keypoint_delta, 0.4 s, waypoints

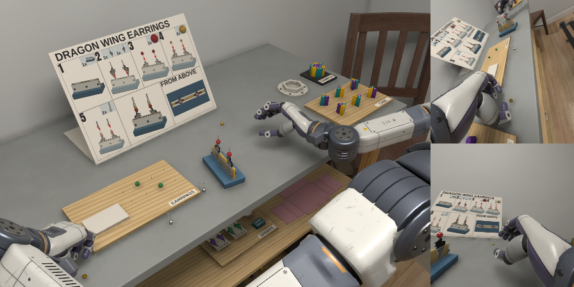R 126 645 940, -81 52 28, -19 -68 71, 30, tips 15 25 124, 21 69 125, 4 69 125, -12 70 122, -27 72 109. L -262 688 513, 3 100 8, -36 8 -93, 13, tips 18 -27 106, 17 -67 108, 6 -43 74, -10 -41 66, -22 -39 59. Base. Camera 715, 0 60 80, 100 0 0

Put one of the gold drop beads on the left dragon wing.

R500500500501503497500497503t500499500i500500500r500501500l500500500 L500506499501500504498501495t500498500i500503500m500500500r500500499l500500499 B500500500
